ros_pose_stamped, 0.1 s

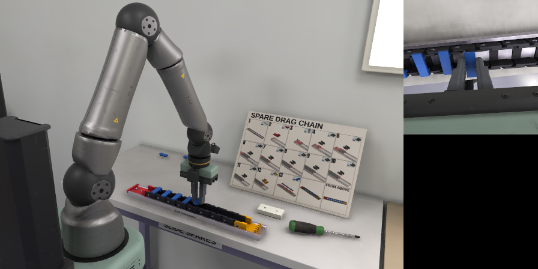R 374 -110 57, 0 0 -100, -3 -100 0, 15. Base. Camera -469 -567 603, 83 45 -32, 48 -88 2
pose: {position: {x: 0.3738, y: -0.1103, z: 0.0566}, orientation: {x: 1.000, y: -0.017, z: 0.002, w: 0.000}}
gripper: {position: 0.0152}
base: {forward: 0.0000, left: 0.0000, turn_left: 0.000}

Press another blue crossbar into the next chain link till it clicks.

pose: {position: {x: 0.3751, y: -0.1099, z: 0.0551}, orientation: {x: 1.000, y: -0.017, z: 0.002, w: 0.000}}
gripper: {position: 0.0000}
base: {forward: 0.0000, left: 0.0002, turn_left: 0.000}
